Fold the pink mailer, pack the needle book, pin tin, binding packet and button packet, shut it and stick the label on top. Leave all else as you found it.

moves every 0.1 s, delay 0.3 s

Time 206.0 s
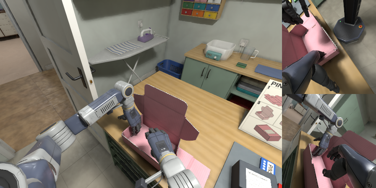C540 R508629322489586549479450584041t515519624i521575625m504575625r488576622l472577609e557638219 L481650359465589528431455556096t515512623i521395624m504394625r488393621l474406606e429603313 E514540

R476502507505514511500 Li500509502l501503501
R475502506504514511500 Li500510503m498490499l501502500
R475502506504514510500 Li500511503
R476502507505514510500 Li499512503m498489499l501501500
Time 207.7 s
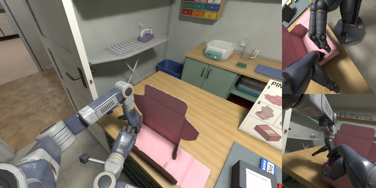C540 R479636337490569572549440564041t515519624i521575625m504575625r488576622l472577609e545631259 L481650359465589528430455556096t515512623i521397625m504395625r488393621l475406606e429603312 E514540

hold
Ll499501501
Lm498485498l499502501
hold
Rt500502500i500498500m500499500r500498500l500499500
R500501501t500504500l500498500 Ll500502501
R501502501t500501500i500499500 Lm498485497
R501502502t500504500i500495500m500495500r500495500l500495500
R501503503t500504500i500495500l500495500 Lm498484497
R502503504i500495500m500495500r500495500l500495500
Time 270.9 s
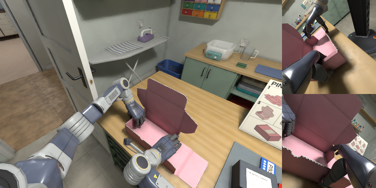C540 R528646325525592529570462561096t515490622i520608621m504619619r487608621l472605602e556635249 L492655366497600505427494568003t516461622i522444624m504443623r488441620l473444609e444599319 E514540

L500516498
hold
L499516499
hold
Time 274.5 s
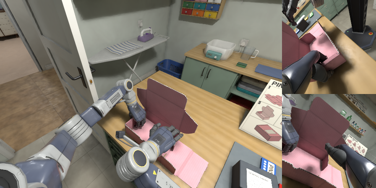C540 R522627324522592532565462565000t543569589i517565629m505553601r488554603l468563600e551632256 L492655366489599511428484567004t516463623i522444624m504444623r488441620l473445609e442601317 E514540

Rt497498498i500498500m500500495r500500494l501500494
R497500502t498498499i500497499m500500496l500500496
R491500506501499500500e492499501
R484501512502498500500e488497503
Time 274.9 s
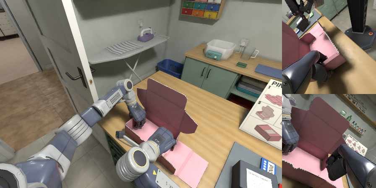C540 R522627324522592532565462565000t522546581i517551626m506543578r490539570l477539563e551632256 L492655366489599511428484567004t516463623i522444624m504444623r488441620l473445609e443601317 E514540

R477502518503497499500
R472501521503497499500
R470501522503496500500
R469501522504496500500
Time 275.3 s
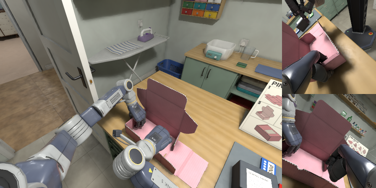C540 R517628328522591535564460566000t521544581i517548625m506544574r490540566l477539560e546631259 L492656366489599511428484567004t516463623i522444624m504444623r488441620l473445609e442601317 E514540

R469501523504496500500
R469502523503496500500
R469502523503496500500
R471504522503496500500
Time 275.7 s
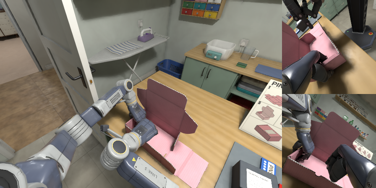C540 R503628338521589540560456567000t521544581i517548624m506544574r490540566l477539560e539625266 L492656366489599511428484567004t516463623i522444624m504444623r488441620l473445609e443601317 E514540

R474507520503496500500
R483506514
R494502506501498501500
R500500500
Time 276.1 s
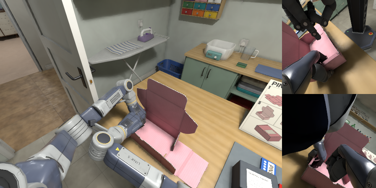C540 R488630350519587546555452568000t521544581i517548624m506544574r490540566l477539560e531619272 L492656366489599511428485567004t516463623i522444624m504444623r488441620l473445609e443601317 E514540

hold
hold
R501500500501498501500
R500501501501496502500
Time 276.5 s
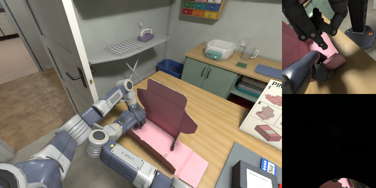C540 R487631351518587547554452569000t521544581i517548624m506544574r490540566l477539560e530618272 L492656366489599511428484567004t516463623i522444624m504444623r488441620l473445609e443601317 E514540

R500502502501493503500
R500502503502491503500
R500502503502490504500
R499502503502489504500
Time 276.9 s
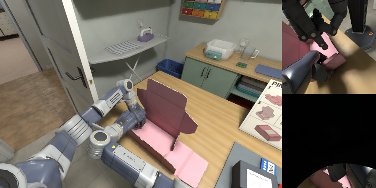C540 R486631352514586548552452571000t521544581i517548624m506544574r490540566l477539560e533620271 L492656366489599511428485567004t516463623i522444624m504444623r488441620l473445609e443601317 E514540

R499503503502489504500
R499502502502490504500
R499501502501492504500
R500501501501494502500
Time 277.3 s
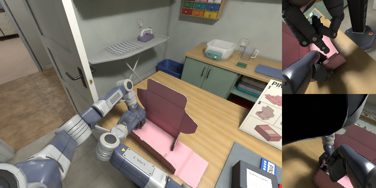C540 R485632354501585552543453577000t521544581i517548624m506544574r490540566l477539560e540624268 L492656366489599511428485567004t516463623i522444624m504444623r488441620l473445609e443601317 E514540

hold
hold
R500500500500500501500
hold
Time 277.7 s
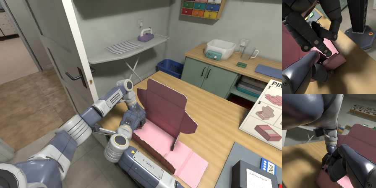C540 R484633355492584553536453581000t521544581i517548624m506544574r490540566l477539560e543627266 L492656366489599511428485567004t516463623i522444624m504444623r488441620l473445609e443601317 E514540

hold
R501502499
R501504500
R501505500
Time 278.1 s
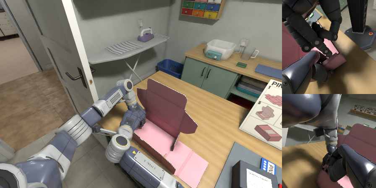C540 R484633355491584553536453581000t521544581i517548624m506544574r490540566l477539560e543627266 L492656366489599511428485567004t516463623i522444624m504444623r488441620l473445609e443601317 E514540

R501505500
R501506500
R501506500
R501507499i500499500
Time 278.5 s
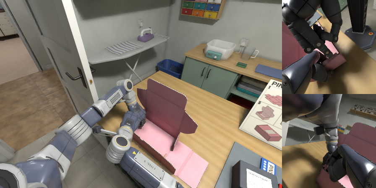C540 R484635355491584553537453581000t521544581i517548624m506544574r490540566l477539560e543627265 L492656366489599511428485567004t516463623i522444624m504444623r488441620l473445609e443601317 E514540

R501509500
R501511500i500499500
R501514501
R501516501
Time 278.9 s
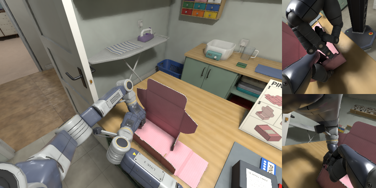C540 R484636355491584554537452580000t521544581i517548625m506544574r490540566l477539560e544627265 L492656366489599511428484567004t516463623i522444624m504444623r488441620l473445609e443601317 E514540

R502518501
R502520501
R503523501
R503525501
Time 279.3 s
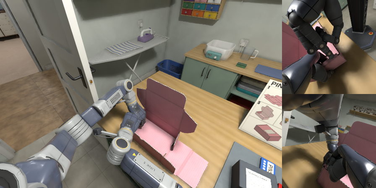C540 R484636356490583555537451579000t521544581i517549625m506544574r490540566l477539560e544627265 L492656366489599511428484567004t516463623i522445624m504444623r488441620l473445609e443601318 E514540

R503525502
R500501502499500500500i501497499 L500501502500500500500
Ri501496499
Ri501496499 Li498516493m500507497r500501500
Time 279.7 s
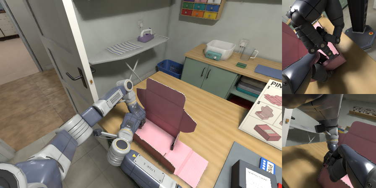C540 R484637356490582556536450579000t521544581i517550625m506544574r490540566l477539560e544628265 L492656367489599511428484567004t516463623i522445624m504444623r488441620l473445609e443601319 E514540

R501501499500500500500i500497499
hold
hold
R501501498 L500504499t503474488i499515494r500501500
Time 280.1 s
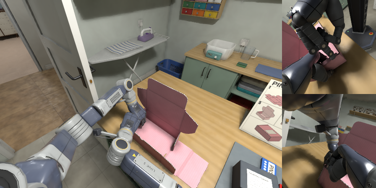C540 R484636355490582556536451579000t521544581i518548625m506544574r490540566l477539560e544628264 L493655366489599511428485567004t516462623i522444624m504443624r488442620l473445609e443600317 E514540

L500506499t502479492i499512496m501506498r500500501
Lt502483494i499509497m501504498
Lt501485495i498507497m500503499
Lt501487496i499506498m500502499l500499500
Lt501488496i499505498
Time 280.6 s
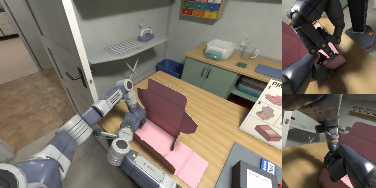C540 R484636355490582556536451579000t521544581i517548625m506544574r490540566l477539560e544628264 L493656366489599511428485567004t516463624i522445624m504444624r488442621l473445609e443601317 E514540

Lt501490497i500504499m500501500
R501499499
R502498498 Lt501491497
R503498497 Li500503499
R504500497
R503504498i500499500
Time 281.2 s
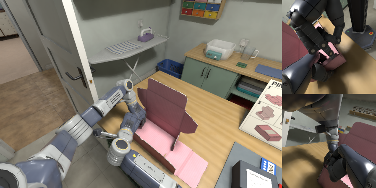C540 R484636355490582556536451579000t521544581i517547624m506544574r490540566l477539560e544628264 L493656366489599511428485567005t516464624i521445624m504443624r488442621l473444609e443601317 E514540

R501507499
R501510499i500501500
R502514499
R502517499 Li499502500
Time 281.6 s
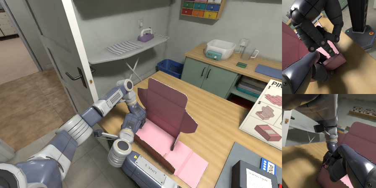C540 R485636355490582556536450579000t521544581i517546624m506544574r490540566l477539560e545628263 L493656366489599511428484567005t516464624i521445624m504443624r488442621l473444609e443601317 E514540

R502519500i500499500
R502521500i500499500
R503523500i499500500
hold
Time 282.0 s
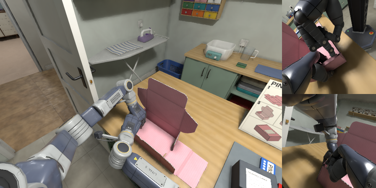C540 R485637355489581558536449578000t521544581i517548624m506544574r490540566l477539560e545629263 L492656367489599511427484567006t515465624i521445624m504443624r488442621l473444609e443601318 E514540

hold
hold
R504513502
R504504500i500496499
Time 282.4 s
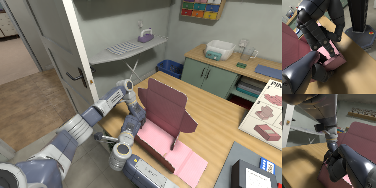C540 R484637354488580559536448577000t521544581i517551625m506544574r490540566l477539560e545629263 L493656367489599512427484567006t515465624i520445624m504443624r488442621l473444609e443601319 E514540

R506492494495502498500i500495498
R510482486495503498500i501495498
R518480476495504498500i500499500
R526487468494505497500 Lt501493498i500501500m500501499
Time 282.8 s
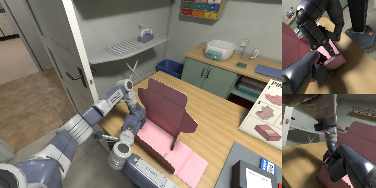C540 R486635351492583555537451579000t521544581i517546624m506544574r490540566l477539560e545629262 L493655366489599511428485567005t515465624i521445624m504443624r488442621l473444609e443600317 E514540

R529494465494505497500 L499504500t500498500
R528499464495505497500i500501500 L499500500t500501500i500499500m500499500r500499500l500499500
R527500463496505497500 L499494501499500499500t500502500i500498500m500498500r500497500l500498500
R527500462496504498500 L499485502498500498500t500500499i500500499m500500501r500499500l500499500
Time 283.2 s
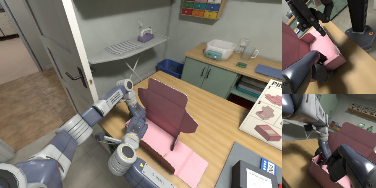C540 R496630339497587549540456580000t521544581i517547624m506544574r490540566l477539560e548632256 L493656366489599511428485567006t515465624i521445624m504443624r488442621l473444609e443601317 E514540

R527500462495504498500i500501501 L499472502496499497500t500501500i500499500m500499500r500498500l500498500
R527500462495505497500 L499464501494498495500t500503500i500497500m500496500r500496500l500496500
R527501463496505497500 L500462500495495495500t500510500i500488501m500490500r500491500l500488500
R527502464496504498500 L500465498496492495500t500505500i500493501m500494501r500496500l500492500
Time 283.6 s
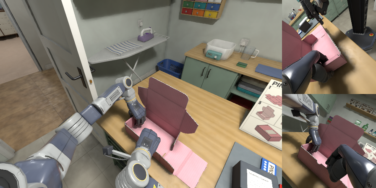C540 R509630320504591542544461581000t521544581i517548625m506544574r490540566l477539560e553636244 L492647367493600506427491567010t515467624i521442624m504442624r488440621l473442609e443598318 E514540

R528505466497503498500 L499474495496489497500t500506500i500492501m500493501r500494501l500490500
R527509469 L500484491496486498500m500496501l499494500e486505494
R521509476 L500492489497484499500i500497500
R515507483 L499496488497483500500m500498500
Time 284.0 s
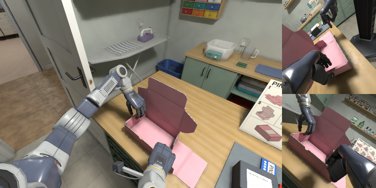C540 R520632307508592537547463580000t521544581i517548625m506544574r490540566l477539560e558638229 L492634366499600499419499559025t515474624i521434625m504434625r488433621l473432609e440595319 E514540

R508504492 L499498489497483500500i500499500
R503502498 L499497489497483500500
L500497489496483500500
R500500499 L499498489496483500500
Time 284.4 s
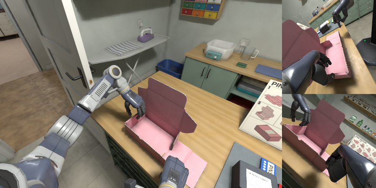C540 R527635300509592537547463580000t521544581i517548625m506544574r490540566l477539560e562637214 L492632361500600495407502536030t515476624i521431625m504430625r488430622l472428609e433602314 E514540

L499498488497483500500
L499497488497484501500
L500497488497484500500
L500498488497483500500
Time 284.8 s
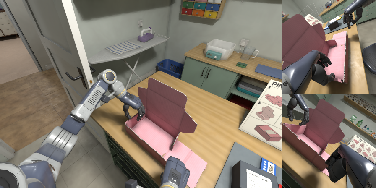C540 R527635300509592537547463580000t521544581i517548625m506544574r490540566l477539560e562637214 L492631356502599489401503510031t515476624i521430625m504430625r488430622l472428609e429609307 E514540

L501500488497483500500e494513484
L502501488497483499500e495513484
L502502487497484499500
L503503487497484499500
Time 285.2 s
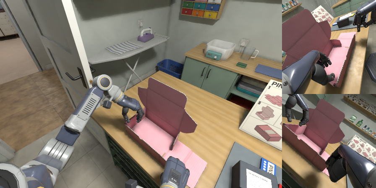C540 R527635300509592537547463580000t521544581i517548625m506544574r490540566l477539560e562637214 L492630352505599486401503484031t515476624i521430625m504430625r488430622l472428609e427615300 E514540

L503502487497483498500
L503502487497483498500l500501500
L504502487497484499500t500496500i500502500m500501500
L504502487497484499500t500501500i500499500m501500500
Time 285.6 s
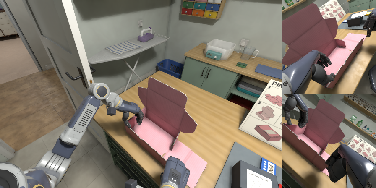C540 R527635300509592537547463580000t521544581i517548625m506544574r490540566l477539560e562637214 L493631346513598483410504456031t515476624i521430625m504430625r488430622l472428609e427622291 E514540

L503502488497484499500t500497500i500502500m500501500
L503502488497485499500t500502500i500499500
L502502490498488499500
L501501493499492499500
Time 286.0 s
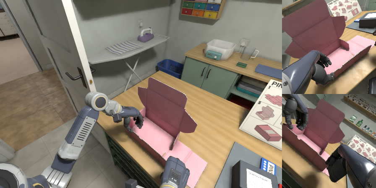C540 R527635300509592537547463580000t521544581i517548625m506544574r490540566l477539560e562637214 L495632341519597482424503435028t515474624i521431625m504431625r488430622l472428609e430628283 E514540

L501500496499496500500
Li500501500
hold
hold
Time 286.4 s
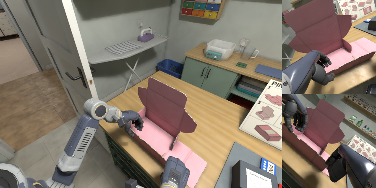C540 R527635300509592537547463580000t521544581i517548625m506544574r490540566l477539560e562637214 L496633339522596483432502427030t515476624i521430625m504431625r488430622l472428609e432631278 E514540

R500502499 L500504499t500498500m500501500r500501500l500501500
R501504500 L501509499t500493499i500503499m500502499r500502500l500502500
R502506500 L501514498t500499500i500501500m500501500
R502508501 L501517498t501492498i500505499m500502499r500503500l500503500
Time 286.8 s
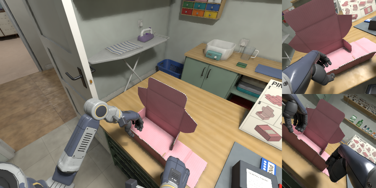C540 R527636300509592537547463580000t521544581i517548625m506544574r490540566l477539560e562637214 L496634339522596482431502427029t515475624i521431625m504431625r488431622l472429609e432631277 E514540

R502509501 L501519498501500500500t500500501i500501501m500502501
R502509501 L501519499t500496500i500501500m500501500r500502500l500502500
R501509501 L501516499t501488497i500506498m500503499
R501509501 L500511499t500498501i500505500m500505500r500505500l500505500
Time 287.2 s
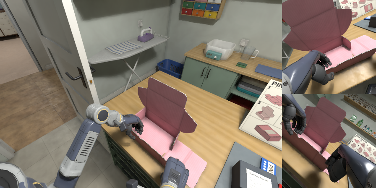C540 R528639301509592537547463580000t521544581i517548625m506544574r490540566l477539560e563636211 L496641338522596483431503427020t516469623i521435625m504433625r488433622l472432609e435633271 E514540

R502507501 L500505498t500500502i500502501m500504501r500506500
R501505500 Lt499503502i500500501m500503501r500506500l500505500e498499499
Lt500497500i500504500m500505500r500506500l500504500
Lt500495500i500505500m500506500r500506499l500504500
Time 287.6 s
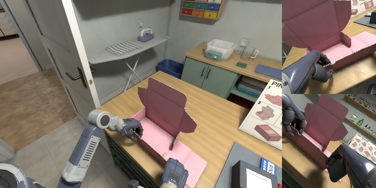C540 R528643302509592537547463580000t521544581i517548625m506544574r490540566l477539560e563635209 L496646338522596483431503427013t515466624i521439625m504438625r488438622l472436609e437635268 E514540

R500500499 Lr500506499l500504500
Lt500496500i500505500m500505500r500500499l500504500
Lt500495500i500505500m500506500r500498500l500504500
Lt500495500i500505500l500504500
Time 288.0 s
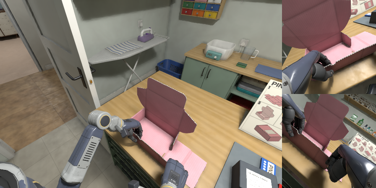C540 R528644302509592537547463580000t521544581i517548625m506544574r490540566l477539560e563635209 L496646338522596483431503427005t515463625i521443625m504443626r488444622l472441609e436635268 E514540

L500501499t500493498i500503499m500502499r500501500l500506500
L500504499t502480491i499509495m501505496r500502499
L501506500t504468483i499516492m501509494r500504499
L502507501t504466480i499517491m501510494r501504499
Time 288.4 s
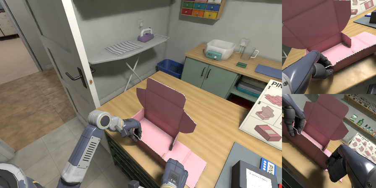C540 R528644302509592537547463580000t521544581i517548625m506544574r490540566l477539560e563635209 L496646338522596483431503427000t515461625i521446626m504446626r488443622l472446609e436635268 E514540

L502507501t504466481i498516492l501502499
Lm500509496
Lt504467482i503517492r500502499
hold
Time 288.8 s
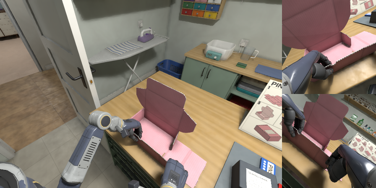C540 R528644302509592537547463580000t521544581i517548625m506544574r490540566l477539560e563635209 L497647339522596484431503428000t516459624i517447624m504447624r488446621l472448609e437635268 E514540

hold
R504499504
R507499508500499501500
R510499511499497502500
R512500515499496503500
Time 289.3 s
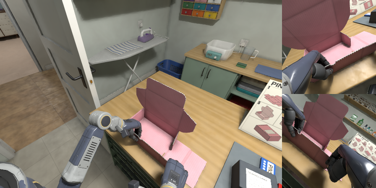C540 R528644302509592537547463580000t521544581i517548625m506544574r490540566l477539560e563635209 L497647339522596484431504428000t515459624i517447624m503447624r488446621l472448609e437635269 E514540

R512500518499496504500
R509500520499495504500
R505499522500495504500 Lt503468482i503518492l500502500
R501499522500495504500
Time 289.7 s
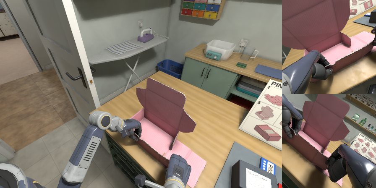C540 R533644308504593536545466583000t521544581i518547624m506544574r490540566l477539560e561635208 L497647339522596484431504428000t515459624i517447624m503447625r488446621l472448609e437635269 E514540

R496499521499495503500i499501500
R492500520499495503500
R487500517499495504500 Lt502469484i500518492l500502499
R484500514499495504500i499500500
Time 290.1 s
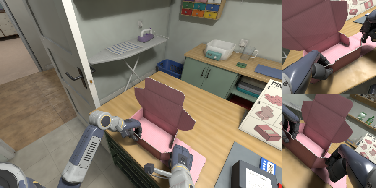C540 R534643317496594535540470586000t521544581i518547624m506544574r490540566l477539560e559637214 L497647339522596484431504428000t516458623i519446625m503447625r488447620l472449609e437635268 E514540

R482500511500496503500i499501500
R480499507500497503500
R479499503500498502500i500501500
R478501499t501500500i500499500 Lt501468483i498516492
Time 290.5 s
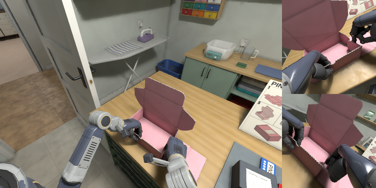C540 R528643324488594533535473590000t521544581i517547624m506544574r490540566l477539560e558638221 L497647339522596484431504427000t517458623i521446625m503447625r488447620l472449609e437635268 E514540

R483503497i500500501
R486503496i500499500
R492504497t501498501 Li502518492m502508497
Rt501498501i500499500
